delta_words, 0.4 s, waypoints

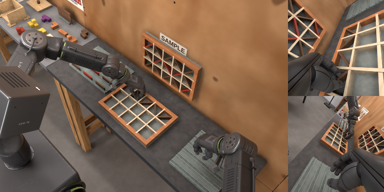R 198 864 452, 0 100 0, -57 0 82, 14, tips 13 26 104, 20 53 105, 5 53 105, -9 33 55, -17 33 50. L -24 970 792, 4 100 0, -100 4 1, 1, tips 11 -32 105, 19 -46 105, 4 -46 105, -8 -36 47, -18 -35 43. Base. Camera 995, 0 78 63, 100 0 0

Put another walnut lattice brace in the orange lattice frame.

R right 0 tipaway 0 open 1t500500500i500500500m500500500r500500500l500500500 L down 2 tipaway 0 open 7t500503500i500497500m500496500r500501501l501501500 B500500500
